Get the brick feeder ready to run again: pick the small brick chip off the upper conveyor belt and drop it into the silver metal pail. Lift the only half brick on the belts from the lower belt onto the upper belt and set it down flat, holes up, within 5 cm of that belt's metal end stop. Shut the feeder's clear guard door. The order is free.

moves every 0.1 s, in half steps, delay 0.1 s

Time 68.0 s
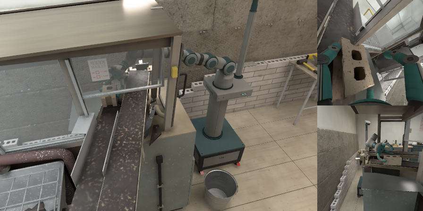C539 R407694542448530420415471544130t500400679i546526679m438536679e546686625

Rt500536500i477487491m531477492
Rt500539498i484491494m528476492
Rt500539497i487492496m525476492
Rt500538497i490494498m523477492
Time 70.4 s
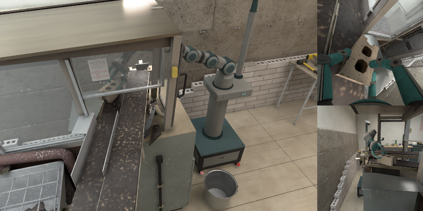C539 R412696558452554430413478543060t500430679i506503665m468529677e547680627

R503500523503506497500t501531495m509465489
R505500533505510496500t501530495m508465489
R504500540507510495500
R504500540507510495500
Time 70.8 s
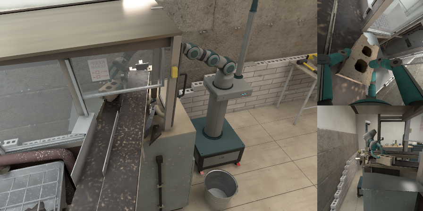C539 R412696561450555433414479547061t500429679i506503665m468528677e550675628

R504502540507512495500
R504502540507512495500
R504502540507514495500
R505502543506514493500
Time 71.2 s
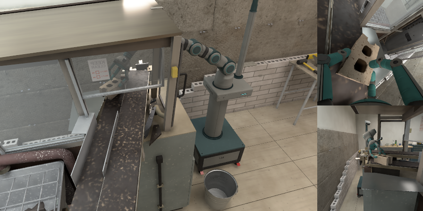C539 R413696567447558439417479552061t500428678i506503665m468527677e554668629

R505502543506514493500t501531495m507467489
R505502541507516495500
R506502539507516495500
R505502533504512494500
